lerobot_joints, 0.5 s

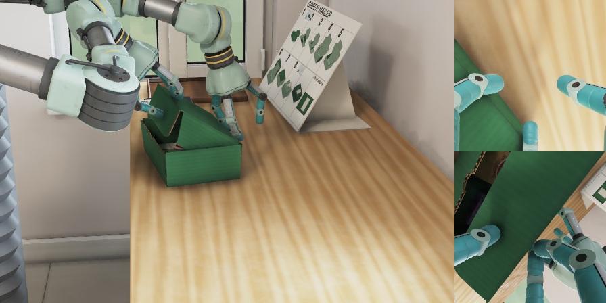R joints 69 20 -72 120 78 -127 120, 547 -31 941, 68 8 -73, 73 9 68, 28, tips 0 -43 146, 9 8 147, -5 10 147. L joints 90 -10 -115 32 120 -75 -113, 699 -29 862, 31 1 -95, 95 2 31, 63, tips 0 40 146, 34 -20 147, -35 -20 147. Torso joints 330. Base. Camera 237 -1470 1355, 27 90 -34, 96 -29 0
{"right_j1.pos": 68.6, "right_j2.pos": 20.3, "right_j3.pos": -71.9, "right_j4.pos": 119.7, "right_j5.pos": 77.7, "right_j6.pos": -127.0, "right_j7.pos": 120.2, "right_grip.pos": 20, "right_thumb_x.pos": 0.0, "right_thumb_y.pos": -43.3, "right_thumb_z.pos": 146.3, "right_index_x.pos": 8.8, "right_index_y.pos": 7.9, "right_index_z.pos": 147.5, "right_middle_x.pos": -4.8, "right_middle_y.pos": 9.7, "right_middle_z.pos": 147.5, "left_j1.pos": 90.1, "left_j2.pos": -10.4, "left_j3.pos": -115.4, "left_j4.pos": 32.2, "left_j5.pos": 119.7, "left_j6.pos": -75.1, "left_j7.pos": -113.1, "left_grip.pos": 45, "left_thumb_x.pos": 0.0, "left_thumb_y.pos": 39.6, "left_thumb_z.pos": 146.1, "left_index_x.pos": 34.5, "left_index_y.pos": -19.8, "left_index_z.pos": 146.5, "left_middle_x.pos": -34.7, "left_middle_y.pos": -19.6, "left_middle_z.pos": 146.9, "t1.pos": 330.3, "forward.pos": 0.0, "left.pos": 0.0, "turn_left.pos": 0.0}

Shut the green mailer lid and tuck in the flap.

{"right_j1.pos": 65.4, "right_j2.pos": 20.8, "right_j3.pos": -72.8, "right_j4.pos": 120.8, "right_j5.pos": 67.9, "right_j6.pos": -124.3, "right_j7.pos": 117.8, "right_grip.pos": 20, "right_thumb_x.pos": 0.0, "right_thumb_y.pos": -46.4, "right_thumb_z.pos": 146.7, "right_index_x.pos": 5.7, "right_index_y.pos": 7.9, "right_index_z.pos": 146.5, "right_middle_x.pos": -3.8, "right_middle_y.pos": 8.7, "right_middle_z.pos": 146.7, "left_j1.pos": 89.8, "left_j2.pos": -10.5, "left_j3.pos": -115.5, "left_j4.pos": 32.1, "left_j5.pos": 119.5, "left_j6.pos": -74.7, "left_j7.pos": -113.1, "left_grip.pos": 46, "left_thumb_x.pos": 0.0, "left_thumb_y.pos": 39.7, "left_thumb_z.pos": 146.1, "left_index_x.pos": 34.3, "left_index_y.pos": -24.1, "left_index_z.pos": 146.7, "left_middle_x.pos": -34.5, "left_middle_y.pos": -19.8, "left_middle_z.pos": 146.9, "t1.pos": 330.0, "forward.pos": 0.1, "left.pos": -0.1, "turn_left.pos": 0.0}
